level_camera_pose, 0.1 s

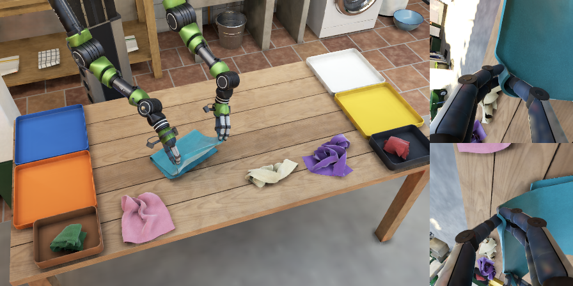R -158 1235 1022, 27 93 -26, -50 37 78, 0, tips 0 -7 147, 12 5 147, -12 5 148. L 24 1234 1149, 3 62 -78, -43 71 55, 0, tips 0 8 147, 12 -4 148, -12 -6 148. Base. Camera 1393, 0 74 67, 100 0 0
R460809506527593474450537578000t500500500i500500500m500500500 L506809537503562422457571555000t500500500i500500500m500500500 B500500500

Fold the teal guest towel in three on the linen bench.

R460809503527593474450537579000t500512495i500491496m500491496 L506809535504563422457571555000t500488495i500510496m500509496
